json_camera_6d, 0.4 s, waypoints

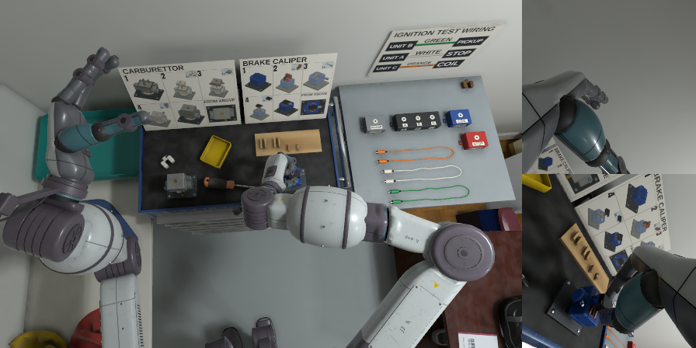R 100 -1 1015, 58 11 81, -4 -99 16, 7, tips 21 39 153, 23 77 154, 9 55 83. L -225 -137 518, 80 -59 -2, 56 76 -34, 119, tips 21 14 152, 30 -130 154, 6 -130 154. Base. Camera 1077, 0 -25 -97
{"right": {"position": [0.100, -0.001, 1.015], "rotation": [-0.814, 0.125, 0.568, -0.036, -0.986, 0.165], "gripper": 0.007, "thumb": [0.021, 0.039, 0.153], "index": [0.023, 0.077, 0.154], "middle": [0.009, 0.055, 0.083]}, "left": {"position": [-0.225, -0.137, 0.518], "rotation": [-0.213, -0.263, -0.941, 0.556, 0.760, -0.338], "gripper": 0.119, "thumb": [0.021, 0.014, 0.152], "index": [0.030, -0.130, 0.154], "middle": [0.006, -0.130, 0.154]}, "base": [0.000, 0.000, 0.000]}

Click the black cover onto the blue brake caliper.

{"right": {"position": [0.100, 0.000, 1.023], "rotation": [-0.809, 0.134, 0.573, -0.046, -0.985, 0.165], "gripper": 0.000, "thumb": [0.021, 0.042, 0.152], "index": [0.024, 0.074, 0.153], "middle": [0.009, 0.055, 0.083]}, "left": {"position": [-0.225, -0.138, 0.518], "rotation": [-0.213, -0.263, -0.941, 0.556, 0.760, -0.338], "gripper": 0.119, "thumb": [0.021, 0.013, 0.152], "index": [0.030, -0.130, 0.154], "middle": [0.006, -0.130, 0.154]}, "base": [0.000, 0.000, 0.000]}
